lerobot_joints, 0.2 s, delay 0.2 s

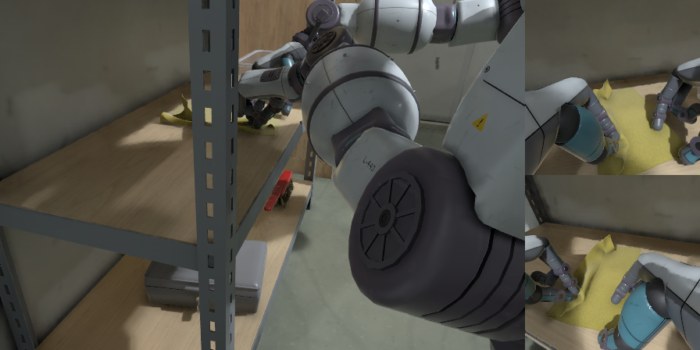R joints 24 45 4 104 77 -56 0, 576 -367 471, -15 53 -84, 99 15 -8, 29, tips 22 24 153, 22 91 155, 9 55 93. L joints 59 9 -72 102 -25 -69 94, 586 -267 473, 25 -43 -87, -97 -13 -22, 0, tips 18 -51 152, 25 -63 154, 9 -54 84. Torso joints 227. Camera 359 517 757, 22 -86 -45, -96 -27 4
{"right_j1.pos": 23.5, "right_j2.pos": 44.6, "right_j3.pos": 4.1, "right_j4.pos": 104.1, "right_j5.pos": 77.2, "right_j6.pos": -55.7, "right_j7.pos": -0.3, "right_grip.pos": 24, "right_thumb_x.pos": 21.5, "right_thumb_y.pos": 23.6, "right_thumb_z.pos": 153.4, "right_index_x.pos": 22.0, "right_index_y.pos": 91.1, "right_index_z.pos": 154.8, "right_middle_x.pos": 8.8, "right_middle_y.pos": 54.8, "right_middle_z.pos": 93.0, "left_j1.pos": 58.7, "left_j2.pos": 8.9, "left_j3.pos": -71.6, "left_j4.pos": 102.3, "left_j5.pos": -25.3, "left_j6.pos": -68.6, "left_j7.pos": 93.9, "left_grip.pos": 0, "left_thumb_x.pos": 18.2, "left_thumb_y.pos": -51.0, "left_thumb_z.pos": 151.9, "left_index_x.pos": 25.3, "left_index_y.pos": -62.6, "left_index_z.pos": 154.2, "left_middle_x.pos": 8.8, "left_middle_y.pos": -54.4, "left_middle_z.pos": 83.5, "t1.pos": 227.4}

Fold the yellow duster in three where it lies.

{"right_j1.pos": 23.6, "right_j2.pos": 44.6, "right_j3.pos": 3.8, "right_j4.pos": 104.0, "right_j5.pos": 77.0, "right_j6.pos": -55.8, "right_j7.pos": 0.0, "right_grip.pos": 25, "right_thumb_x.pos": 21.4, "right_thumb_y.pos": 22.8, "right_thumb_z.pos": 153.4, "right_index_x.pos": 21.5, "right_index_y.pos": 93.1, "right_index_z.pos": 154.8, "right_middle_x.pos": 8.8, "right_middle_y.pos": 54.9, "right_middle_z.pos": 93.1, "left_j1.pos": 58.8, "left_j2.pos": 9.1, "left_j3.pos": -71.4, "left_j4.pos": 102.7, "left_j5.pos": -24.1, "left_j6.pos": -69.6, "left_j7.pos": 92.8, "left_grip.pos": 0, "left_thumb_x.pos": 24.5, "left_thumb_y.pos": -77.2, "left_thumb_z.pos": 141.2, "left_index_x.pos": 31.3, "left_index_y.pos": -34.4, "left_index_z.pos": 140.9, "left_middle_x.pos": 8.8, "left_middle_y.pos": -55.4, "left_middle_z.pos": 79.6, "t1.pos": 227.2}
